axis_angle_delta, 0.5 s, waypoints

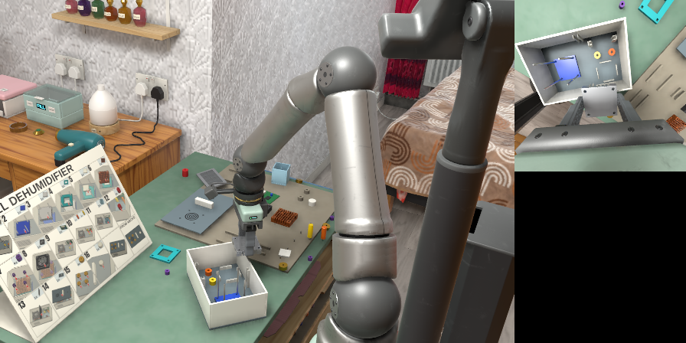R 398 -254 122, 0 0 -100, 66 -75 0, 59. Base. Camera -114 744 921, 39 -79 -47, -88 -46 5

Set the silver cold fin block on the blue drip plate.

position: -1.5 10.2 -0.3; rotation: 0.03 0.04 1.00 6.5; gripper: 5.0
